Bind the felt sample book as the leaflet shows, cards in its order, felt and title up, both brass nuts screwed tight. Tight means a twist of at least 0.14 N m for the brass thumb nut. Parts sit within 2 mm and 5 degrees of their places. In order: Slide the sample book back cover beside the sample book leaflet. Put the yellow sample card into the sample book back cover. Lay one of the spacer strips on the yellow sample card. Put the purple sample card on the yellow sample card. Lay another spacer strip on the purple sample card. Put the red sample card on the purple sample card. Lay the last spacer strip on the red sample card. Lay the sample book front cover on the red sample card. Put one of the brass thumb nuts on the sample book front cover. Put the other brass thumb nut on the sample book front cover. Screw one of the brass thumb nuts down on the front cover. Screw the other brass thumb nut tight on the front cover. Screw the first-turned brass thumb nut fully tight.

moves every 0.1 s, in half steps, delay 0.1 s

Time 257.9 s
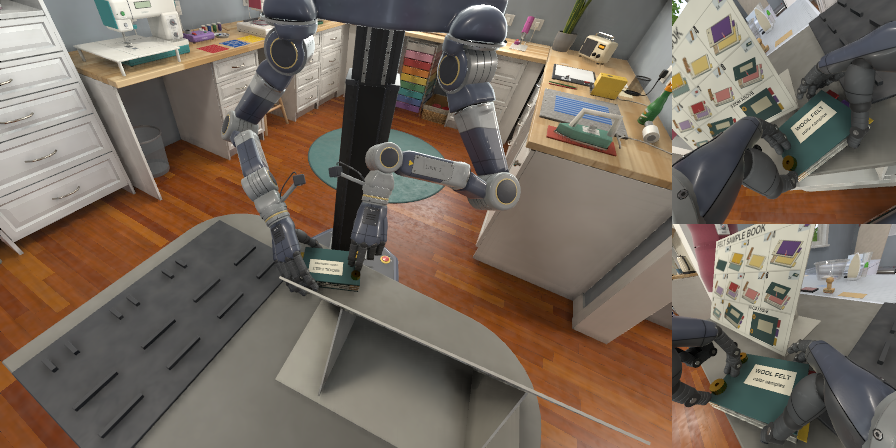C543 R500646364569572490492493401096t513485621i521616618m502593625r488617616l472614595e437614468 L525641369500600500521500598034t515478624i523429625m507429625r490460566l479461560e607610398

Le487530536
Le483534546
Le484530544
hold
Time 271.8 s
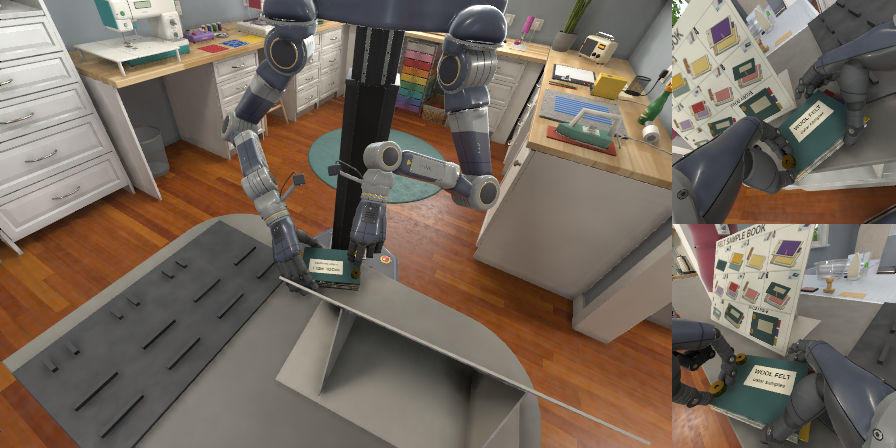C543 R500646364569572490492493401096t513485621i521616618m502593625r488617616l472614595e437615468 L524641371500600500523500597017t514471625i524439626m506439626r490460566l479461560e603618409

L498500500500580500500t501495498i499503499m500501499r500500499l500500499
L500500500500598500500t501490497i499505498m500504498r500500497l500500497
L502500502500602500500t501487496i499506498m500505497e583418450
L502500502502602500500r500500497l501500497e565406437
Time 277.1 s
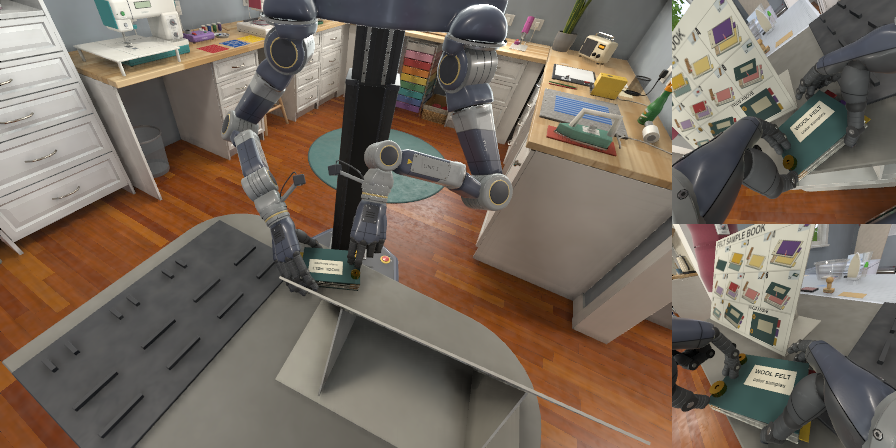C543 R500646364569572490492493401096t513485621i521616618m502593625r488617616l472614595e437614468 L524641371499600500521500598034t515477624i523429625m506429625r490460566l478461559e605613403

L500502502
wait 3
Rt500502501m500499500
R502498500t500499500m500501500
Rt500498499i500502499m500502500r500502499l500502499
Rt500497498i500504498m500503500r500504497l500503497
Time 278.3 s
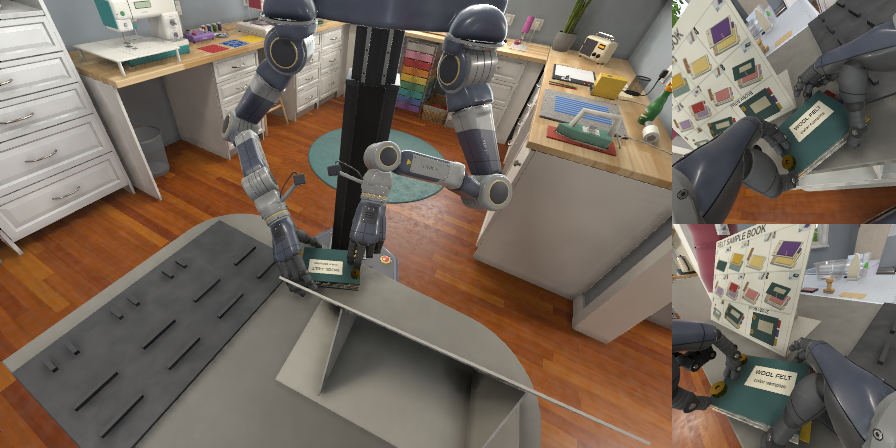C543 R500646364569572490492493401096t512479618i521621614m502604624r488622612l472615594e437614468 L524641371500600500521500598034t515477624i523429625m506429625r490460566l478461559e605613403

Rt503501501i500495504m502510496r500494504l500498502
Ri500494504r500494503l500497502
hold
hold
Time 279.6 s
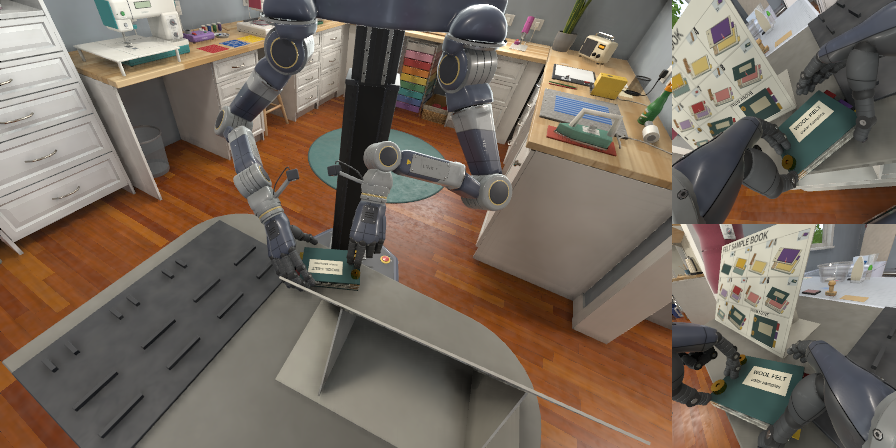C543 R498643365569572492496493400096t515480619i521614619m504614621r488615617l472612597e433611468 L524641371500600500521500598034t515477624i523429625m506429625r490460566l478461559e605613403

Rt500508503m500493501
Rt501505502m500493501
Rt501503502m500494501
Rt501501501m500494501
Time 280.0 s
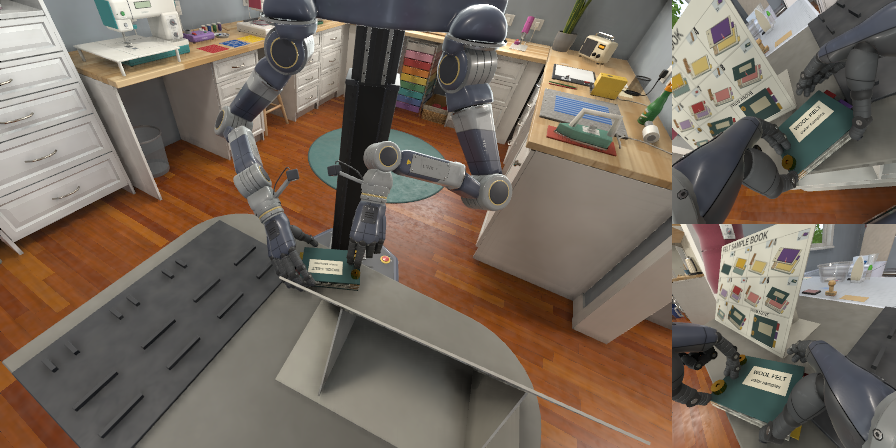C543 R498643365569571492496493400096t515485621i521614619m504606622r488615617l472612597e433611468 L524641371500600500521500598034t515477624i523429625m506429625r490460566l478461559e605613403

Rm500494501
Rt500502501m500495501
Rt500502500m500495501
Rt500502501m500495501
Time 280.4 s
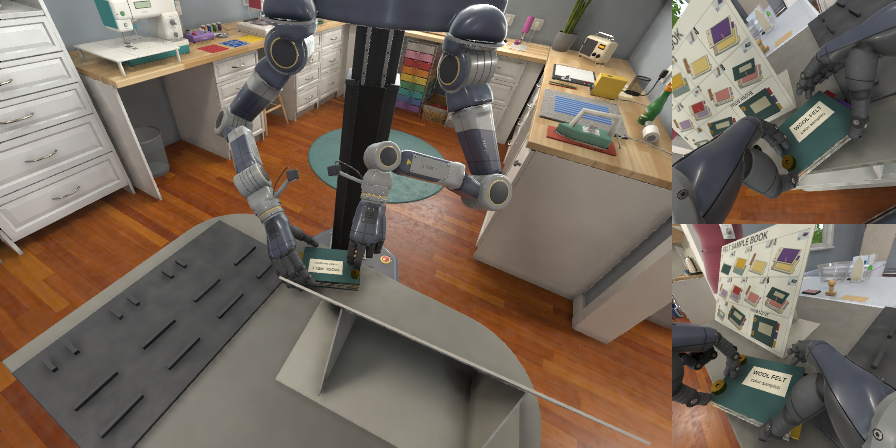C543 R498643365569571492496493400096t516486622i521614619m504600623r488615617l472612597e433611468 L524641371500600500521500598034t515477624i523429625m506429625r490460566l478461559e605613403

Rt500503500
Rt501502500m500496501
hold
Rt501503501
Rt501506502 Lt500498500i500502500m500502500
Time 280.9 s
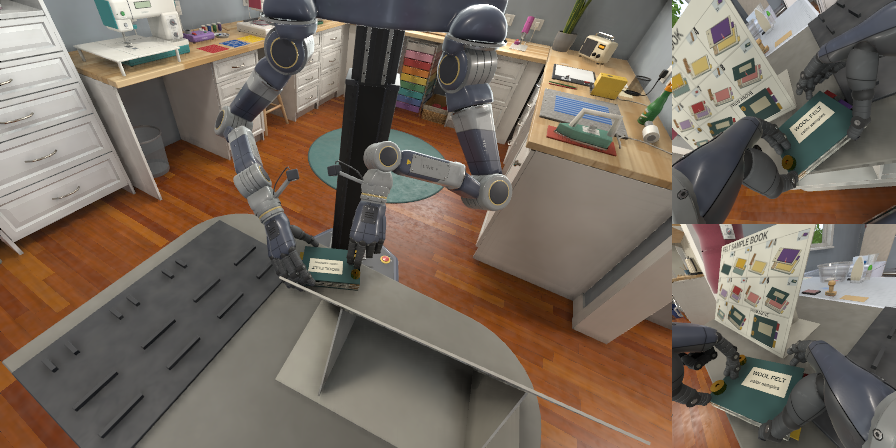C543 R498643365569571492496492400096t517487622i521614619m504598624r488615617l472612597e433611468 L524641371500600500521500598034t515477624i523429625m506429625r490460566l478461559e605613403

Rt501509503 L502500502t500490500i500510500m500510500
Rt501510503 L504502501t500489500i500511500m500511500
L502502500t500497500i500503500m500502500
L500502500500502500500t500497498i500500499m500499499r500500499
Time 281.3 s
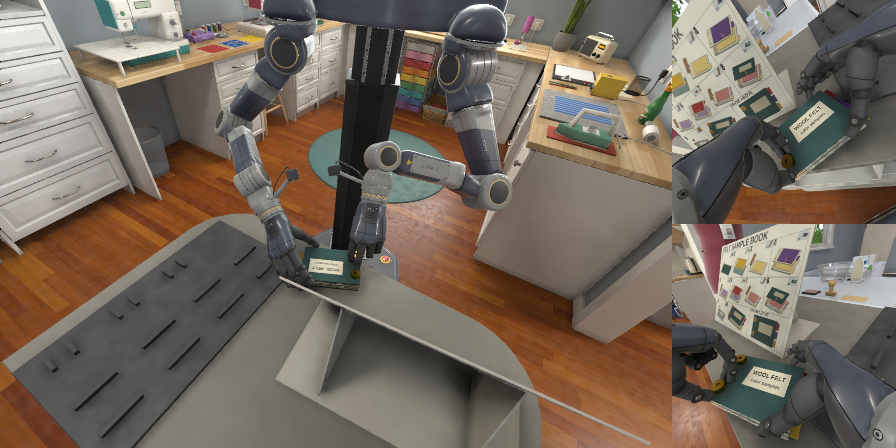C543 R498643365569571492496492400096t518490623i521614619m504599624r488615617l472612597e433611468 L524642371500600500521500598018t515470625i523438625m506438625r490460566l478461559e606613403

L500502500500536498500t501492498i500500499m500500499r500500497l501500497
L500502500500576498500t501489497i499503499m500503499e575452480
L502502502500598500500r500500497e591424468
Rt499504501 L502502502502604502500t500490497i500504499m500504499r500500497l500500498
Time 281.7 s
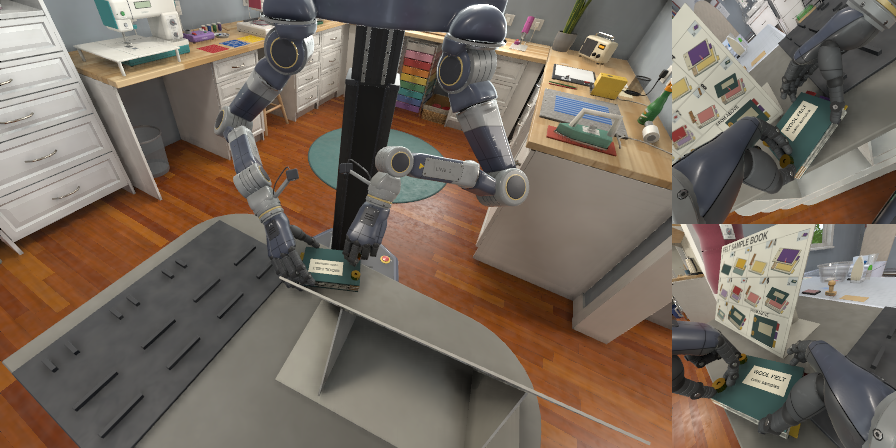C543 R498643365570571492496493400096t519492624i521614619m504598625r488615617l472612597e433611468 L524642371501600500555499583014t517467623i523438624m506437624r490460563l479461557e613609401

L502502502502600502500t498492498m500505499l500500498
L500500502500594502500r500500497l500500498
Rt499503500 L500500502500588500500i500501500r500500497l500499498
L500502500500582502500l500499498e490440457
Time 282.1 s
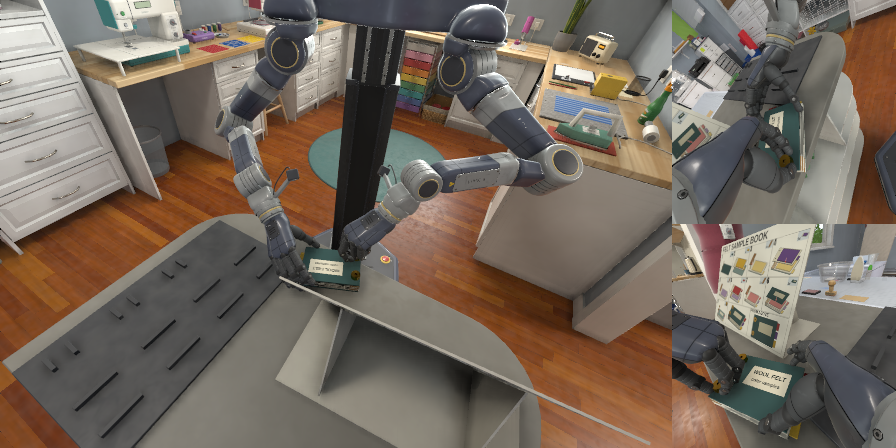C543 R498643365569572492496493400096t518492624i521614619m504598625r488615617l472612597e433611468 L524642371501600500597499526012t517467623i523441624m506438624r491460560l479461554e626588390

L498500502502582502500t498490497i500501500m500505498r500499498l500499498e477480471
L498500502502584502500e462500475
L498500502502588502500e447504470
L498500502500596502500t497490497m500504499r499499499l500499499e432502461
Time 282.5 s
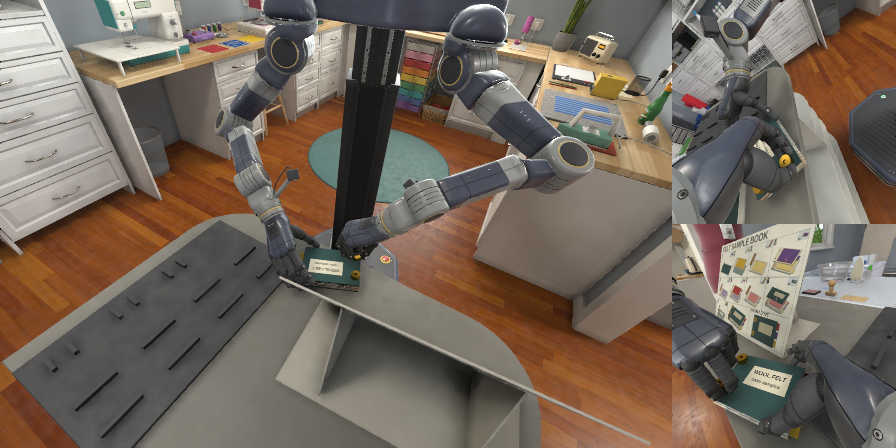C543 R498643365569572492496493400096t518492623i521614619m504598625r488615617l472612597e433611468 L524642371501600500594499466012t517467624i523441624m506439624r491459557l479459552e621580382

L497500504500602500500e417494456
L497500504500606500500e403486455
L497500504502606500500r500498499e398480460
L497500504502606500500e394478468
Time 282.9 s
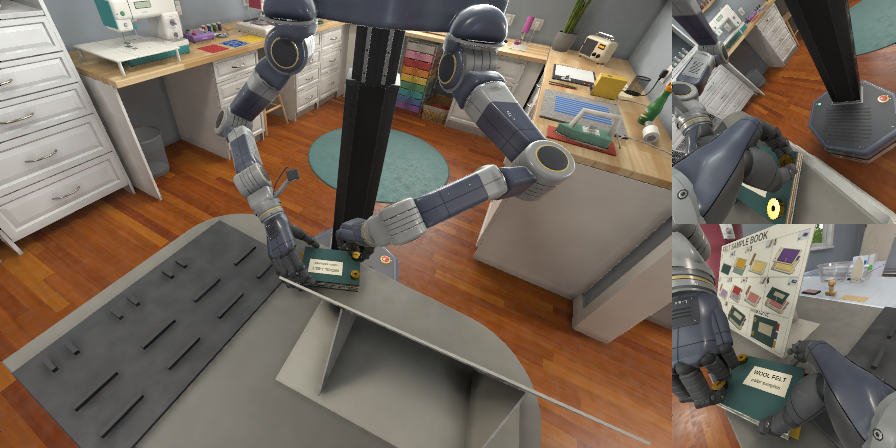C543 R498643365569572492496493400096t518491623i521614619m504598625r488615617l472612597e433612468 L525642371500600500536500407012t517467624i524441624m506438624r490458556l478458551e600577372

L497502506500606500500e395478476
L497502506500606500500e401476485
L499502506500606500500t495491497e408476493
L499502506500606500500e419476497
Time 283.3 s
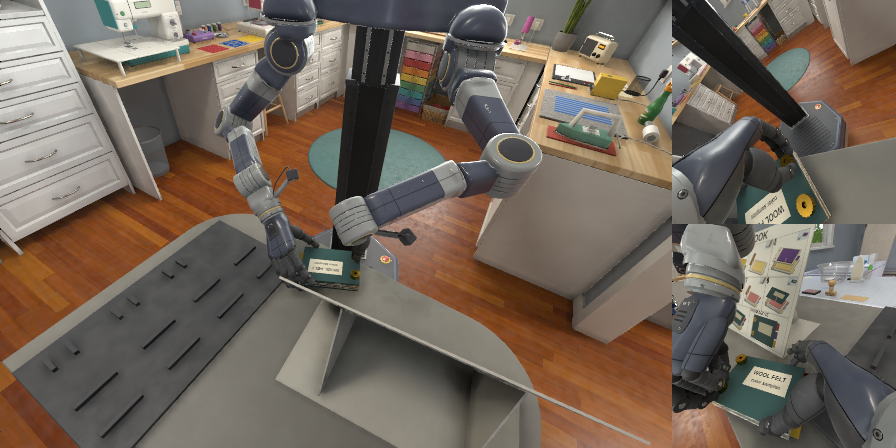C543 R498643365569572492496493400096t518491623i521614619m504598625r488615617l472612597e433611468 L524642371500600499460499408012t518466623i524441624m506438625r490457556l478458551e580572368

L501502504500590498500e439480501
R502500500500500502500 L501500504502550498500
hold
L501502504500504500500
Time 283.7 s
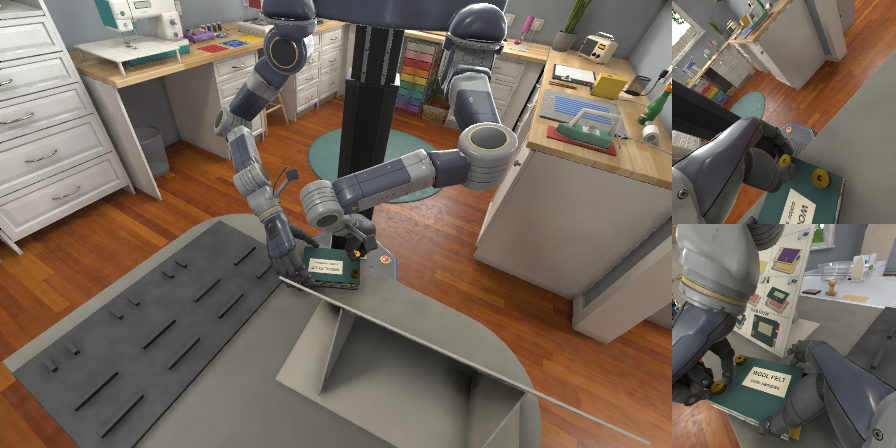C543 R498643365569572493497493400096t518491623i521614619m504597625r488615617l472612597e433611467 L524642371500600500427500432012t517466623i524441624m507438625r490457556l478458551e572569368

hold
hold
L501500504t497495498m500503498
L501498504500494500500t499499500i500501500m500501500
L501498504500456500500t500501500i500499500m500499500
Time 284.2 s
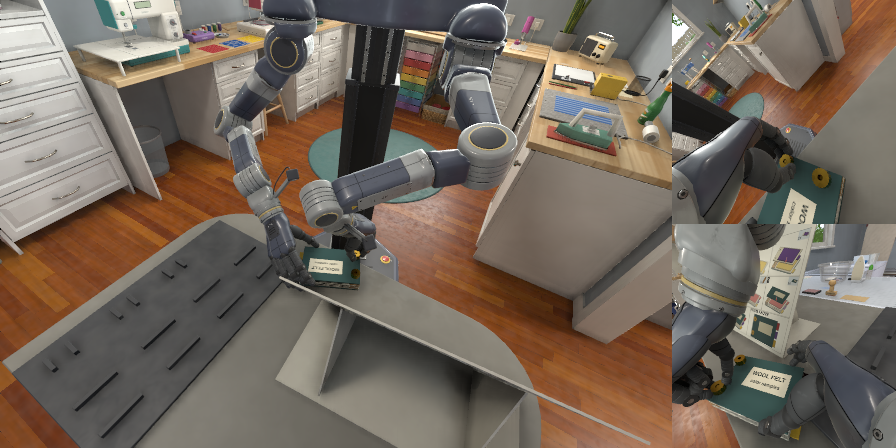C543 R498643365569572493497493400096t518491623i521614619m504597625r488615617l472612597e433611467 L524642371500600500427500432012t517466623i524441624m507438625r490457556l478458551e572569368

L501500504500418500500t500502500i500497500m500497500e551520499
L501500504500400500500t500503500i500496500m500496500e571522501
L502500502500396500500t501506500i500493500m500494500r500501501l500501501e584526508
L502500500500394502500t500508501i500493501m500494501r500500503l500502504e593526515
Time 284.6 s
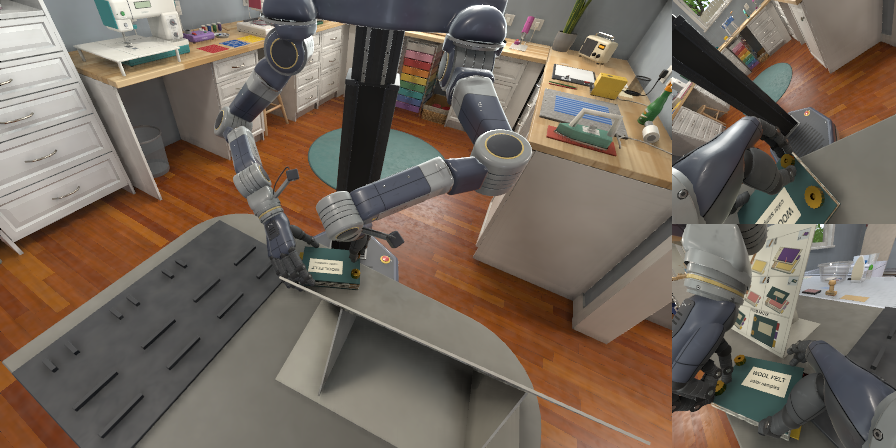C543 R497643365569572492496493400096t518491623i521614619m504597625r488615617l472612597e433612467 L524642372501600500478500402020t516470624i524437624m507434625r490457556l478458551e586574369

L502498500500394502500t500509500i500494501m500496500r500502506l500501503e599526523
L502500500500396500500t499507501i500496501r500501503l501501506e600526531
L502500500500396500500t499502500m500499500r500503504e599522537
L500500500500396502500t499499500r500502504l500501504e594516542
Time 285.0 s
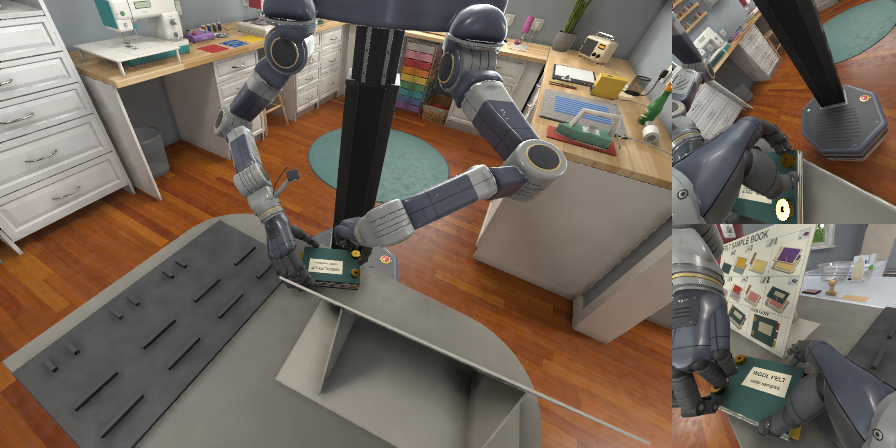C543 R498643365569572492497493400096t518491623i521614619m504597625r488615617l472612597e433611467 L524642371501600500554499416035t515480624i524430625m507429625r490459561l479460557e608579375

L500500500500396502500t500498500l500500502e585510545
L500500500500404500500l500500501e568500539
L500500498500412500500m499499501r500499501e551492530
L499500496500418502500r500499501e538494524
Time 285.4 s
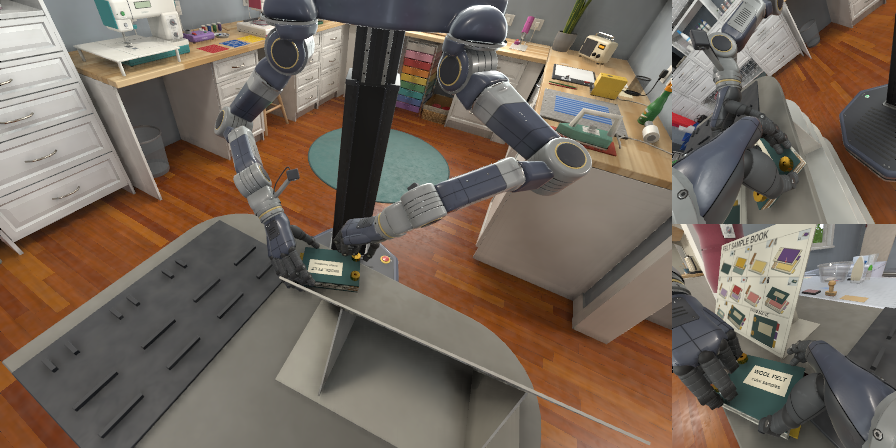C543 R498643365569572492496493400096t518493624i521614619m504598624r488615617l472612597e433611467 L524642371501600500597499474034t515478624i525429626m507429625r490461565l479461559e623579383

L500500502500422500500r500499501e526532535
Rt499502500 L502500502500420498500e512566545
L502500500500416500500
L500500498498412500500
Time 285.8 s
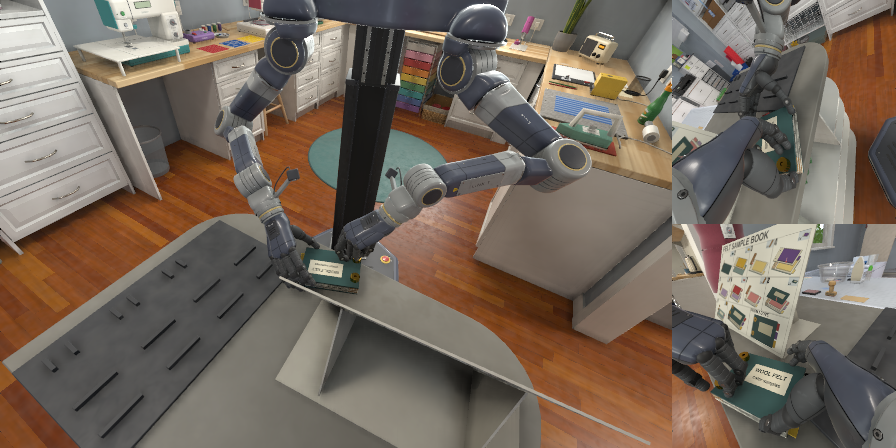C543 R498643365569572492496492400096t518494624i521614619m504598624r488615617l472612597e433612467 L524642371500600501594500534034t515478624i524429625m506428625r490460566l479461559e626590392

L500500498498402498500
L500500498498396498500m501500500
L502500498500394498500e405580529
L504500501500416498500e418552515
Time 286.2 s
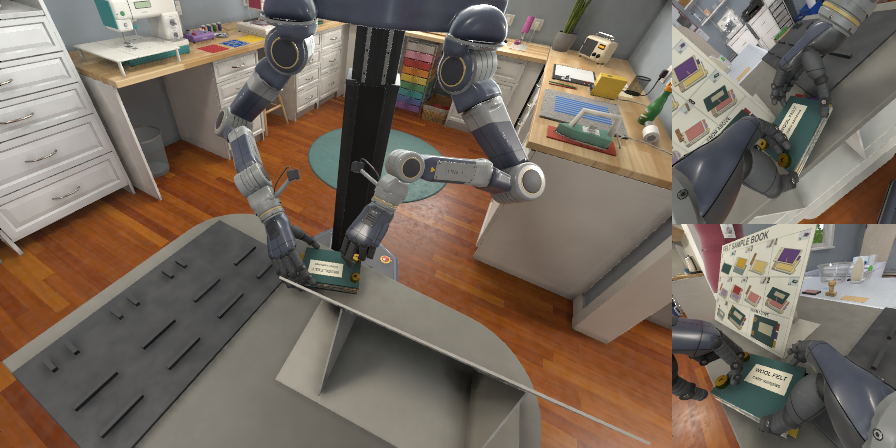C543 R498643365569572492496492400096t518494623i521614619m504598624r488615617l472612597e433612467 L524641371499600501548500588034t515478624i524429625m506428626r490460566l479461559e611610401

L504502503498458498500
hold
hold
hold
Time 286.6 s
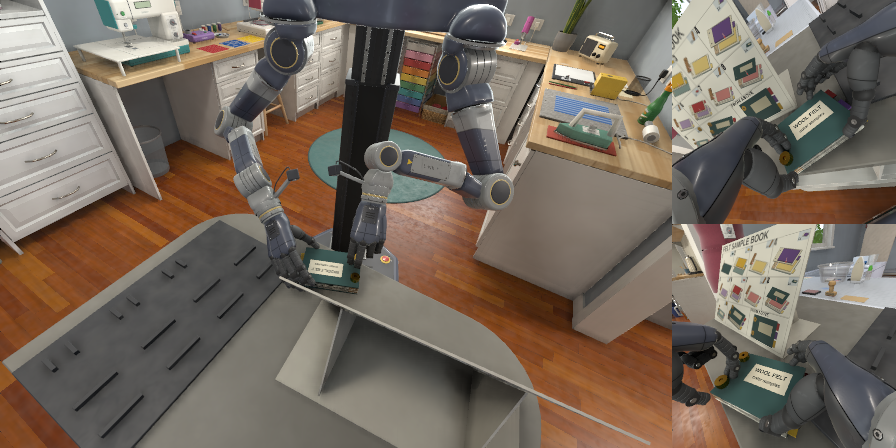C543 R498643365569572492496492400096t518494623i521614619m504598624r488615617l472612597e433612467 L524641371499600500521500598034t515478624i524429625m507428626r490460566l479461559e606613402

L500488502
L500478502
L501486492
L505500483
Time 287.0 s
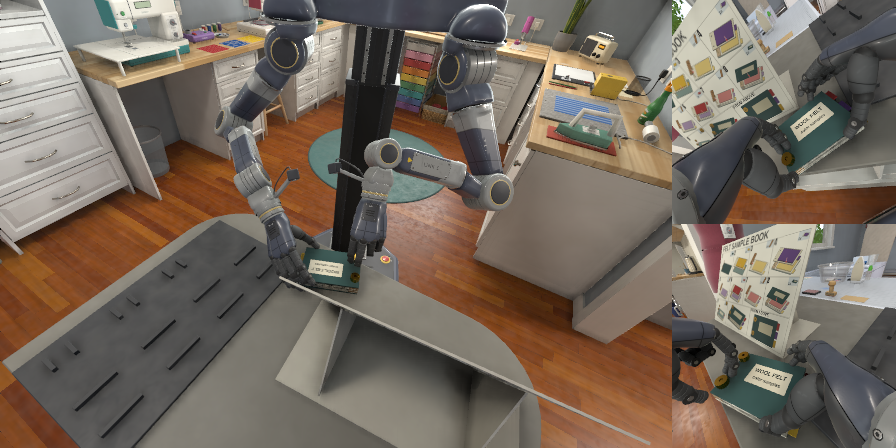C543 R498643365569572492496493400096t518494623i521614619m504598624r488615617l472612597e433612467 L524639371500600500521500598034t515478624i524429625m507428626r490460566l479461559e605612401

L505512487
L501518496
L500514502
hold
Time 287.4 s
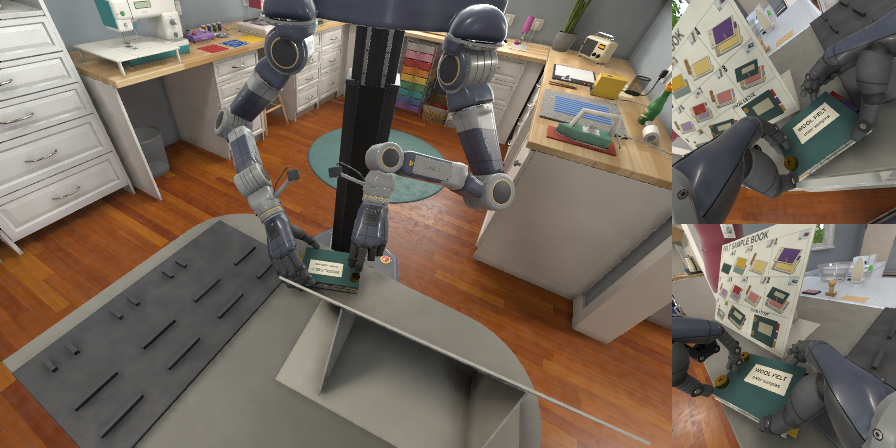C543 R498643365569572492496493400096t518494623i521614619m504598624r488615617l472612597e433612467 L525641368500600500521500598034t515478624i524429625m507428626r490460566l479461559e606612402

hold
L499506506t500492500i500509500m500509500
L499510508t500488500i500512500m500512500
L500510510t500488500i500512500m500512500
